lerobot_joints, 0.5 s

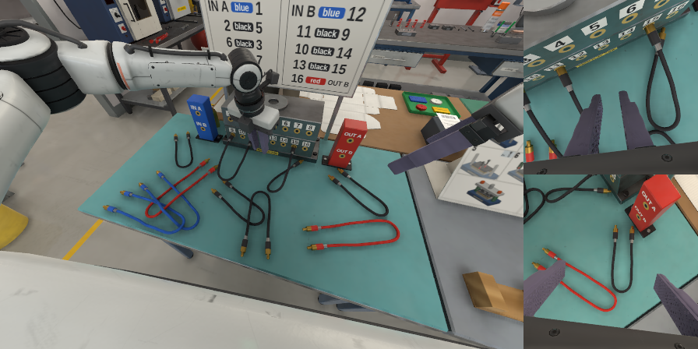R joints 101 67 -77 115 101 -89 9, 446 -253 1106, 26 23 -94, 67 -75 0, 128. L joints 99 26 -104 87 90 -70 39, 561 91 960, 22 -9 -97, -39 -92 -1, 25. Torso joints 393. Base. Head 10 52. Camera 144 13 1355, 61 11 -79, 17 -98 0
{"right_j1.pos": 101.2, "right_j2.pos": 67.0, "right_j3.pos": -77.4, "right_j4.pos": 115.0, "right_j5.pos": 101.0, "right_j6.pos": -88.8, "right_j7.pos": 8.6, "right_grip.pos": 100, "left_j1.pos": 98.7, "left_j2.pos": 25.7, "left_j3.pos": -103.7, "left_j4.pos": 86.6, "left_j5.pos": 89.6, "left_j6.pos": -70.1, "left_j7.pos": 38.8, "left_grip.pos": 19, "t1.pos": 393.1, "forward.pos": 0.0, "left.pos": 0.0, "turn_left.pos": 0.0, "pan.pos": 10.1, "tilt.pos": 51.9}

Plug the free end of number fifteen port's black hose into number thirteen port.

{"right_j1.pos": 100.9, "right_j2.pos": 67.1, "right_j3.pos": -77.5, "right_j4.pos": 115.3, "right_j5.pos": 100.7, "right_j6.pos": -88.5, "right_j7.pos": 8.6, "right_grip.pos": 100, "left_j1.pos": 95.7, "left_j2.pos": 24.9, "left_j3.pos": -104.8, "left_j4.pos": 96.4, "left_j5.pos": 83.6, "left_j6.pos": -63.3, "left_j7.pos": 36.4, "left_grip.pos": 17, "t1.pos": 395.5, "forward.pos": 0.0, "left.pos": 0.0, "turn_left.pos": 0.0, "pan.pos": 10.0, "tilt.pos": 51.8}
